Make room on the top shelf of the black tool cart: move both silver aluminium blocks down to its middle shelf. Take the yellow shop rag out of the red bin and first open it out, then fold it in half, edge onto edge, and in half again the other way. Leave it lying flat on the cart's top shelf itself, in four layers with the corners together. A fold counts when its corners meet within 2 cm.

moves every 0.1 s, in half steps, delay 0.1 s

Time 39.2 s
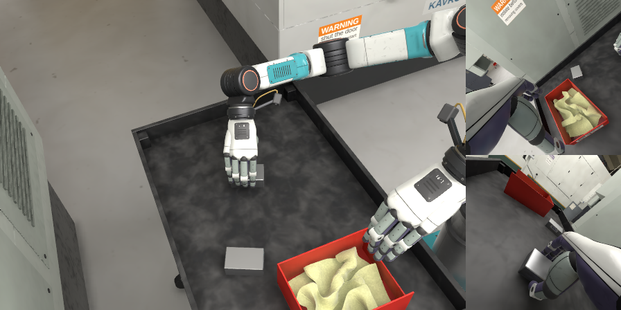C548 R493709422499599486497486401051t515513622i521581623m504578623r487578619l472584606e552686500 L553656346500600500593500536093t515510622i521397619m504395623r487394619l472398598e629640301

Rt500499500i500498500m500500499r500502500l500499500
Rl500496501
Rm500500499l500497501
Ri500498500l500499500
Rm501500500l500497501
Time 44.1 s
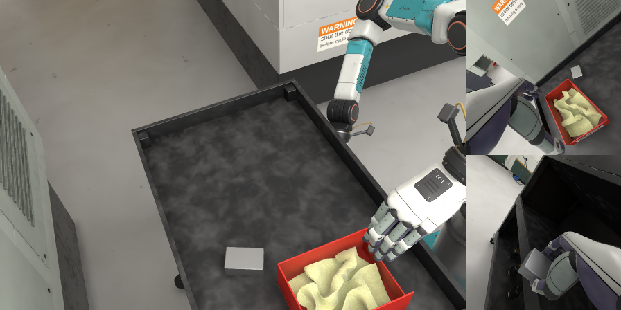C548 R551766449490597480470478407044t515518622i521577623m504577623r488577619l472573607e592683544 L553656346500600500593500536093t515510622i521397619m504395623r487394619l472398598e630640301

R433506465477538511500
R432506467480540510500
R435510468483538507500
R443520472489534504500
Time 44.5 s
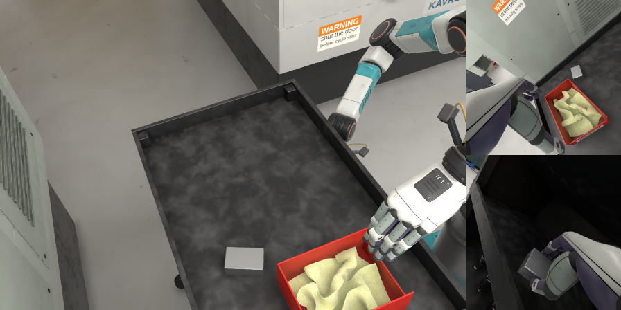C548 R536769441477592469448461424044t515517622i522577623m505577623r487577620l472573607e606706535 L553656346500600500593500536093t515510622i521397619m504395623r487394619l472398598e630640301

R455534478503526495500
R471546486513516486500
R482546491520508483500
R491542496522502482500e484526459
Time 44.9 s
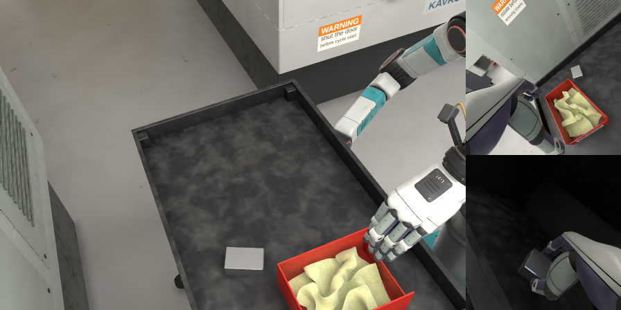C548 R529779437482596479435472429044t515517622i522577623m505577623r487577620l472573607e608719521 L553656346500600500593500536093t515510622i521397619m504395623r487394619l472398598e630640301

R496534498519500485500e485518468
R501524498515500487500e484510479
R500510500e490504488
Re497500496 L500500500
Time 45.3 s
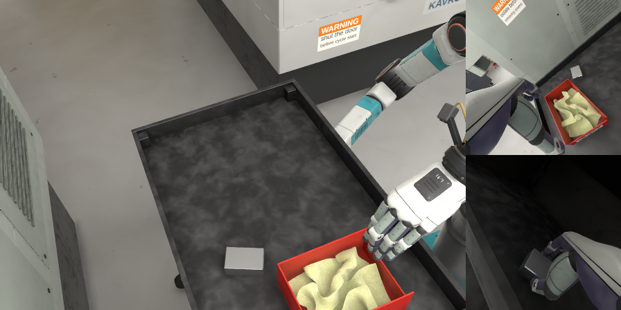C548 R529785438491599490433486427044t515517622i522577623m505577623r487577620l472573607e606722516 L553656346500600500593500536093t515510622i521397619m504395623r487394619l472398598e629640301

R501496498500500500500 L501500498
R501496498
hold
Rt504539485r501494499
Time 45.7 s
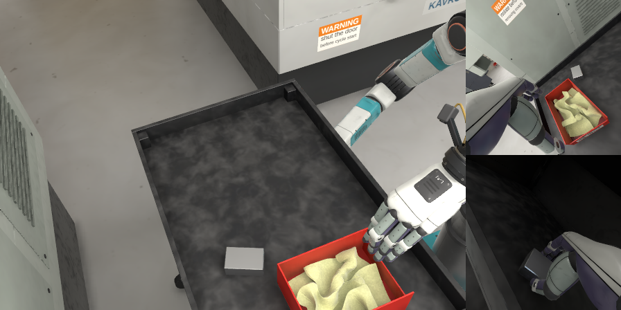C548 R529785437491599490433486427044t515517622i522577623m505577623r487577620l472573607e605722516 L553656346500600500593500536093t515510622i521397619m504395623r487394619l472398598e630640301

hold
R501500503 L501498503
R501506503
R502508501
